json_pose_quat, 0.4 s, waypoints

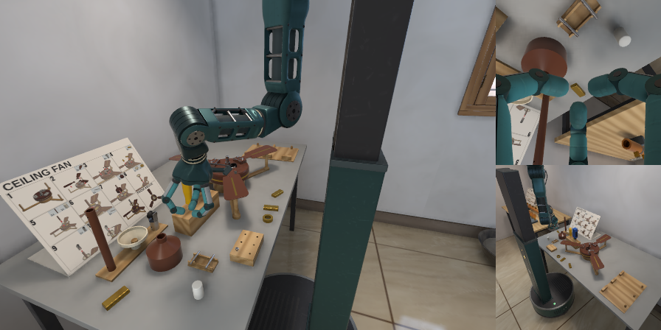R 259 203 896, 11 23 -97, -31 93 18, 23, tips 0 -20 137, 17 10 137, -17 10 136. Base. Camera -65 596 1249, 34 -85 -41, -93 -36 -3
{"arm": {"position": [0.259, 0.203, 0.896], "rotation": [0.073, -0.152, 0.980, 0.104], "gripper": 0.023, "thumb": [0.000, -0.020, 0.137], "index": [0.017, 0.010, 0.137], "middle": [-0.017, 0.010, 0.136]}, "base": [0.000, 0.000, 0.000]}

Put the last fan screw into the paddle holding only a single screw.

{"arm": {"position": [0.185, 0.187, 0.829], "rotation": [0.033, -0.139, 0.987, 0.072], "thumb": [0.000, -0.020, 0.136]}}
